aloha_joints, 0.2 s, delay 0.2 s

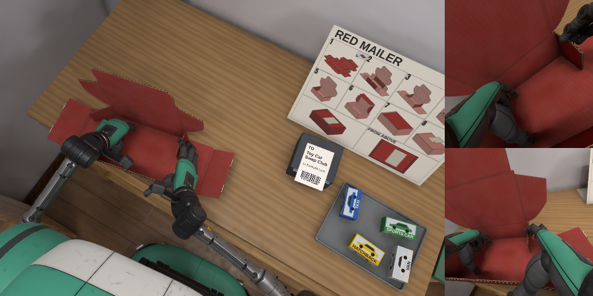R joints 38 19 -71 117 0 -61 107, 382 174 64, 2 76 -65, 100 -8 -6, 96, tips 15 -36 106, 23 129 107, 3 132 108, -12 131 105, -31 124 85. L joints -12 31 11 132 23 -75 20, 407 312 16, 0 0 -100, -99 -11 0, 56, tips 15 2 125, 15 -96 125, 6 -44 74, -10 -40 66, -21 -39 60. Torso joints 226. Base. Camera 200 -77 960, 31 13 -94, 43 -90 2
[-0.212, 0.537, 0.189, 2.296, 0.399, -1.312, 0.342, 0.59, 0.015, 0.002, 0.125, 0.015, -0.096, 0.125, 0.006, -0.044, 0.074, -0.010, -0.040, 0.066, -0.021, -0.039, 0.060, 0.663, 0.325, -1.247, 2.037, 0.005, -1.072, 1.871, 1.00, 0.015, -0.036, 0.106, 0.023, 0.129, 0.107, 0.003, 0.132, 0.108, -0.012, 0.131, 0.105, -0.031, 0.124, 0.085, 0.226, 0.000, 0.000, 0.000]

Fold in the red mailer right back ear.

[-0.239, 0.524, 0.180, 2.274, 0.380, -1.261, 0.333, 0.43, 0.016, -0.003, 0.125, 0.016, -0.092, 0.126, 0.006, -0.044, 0.074, -0.010, -0.040, 0.066, -0.022, -0.039, 0.059, 0.647, 0.324, -1.258, 2.023, -0.028, -1.048, 1.880, 1.00, 0.015, -0.037, 0.106, 0.017, 0.129, 0.107, 0.006, 0.128, 0.110, -0.012, 0.130, 0.105, -0.031, 0.125, 0.084, 0.225, 0.000, 0.000, 0.000]
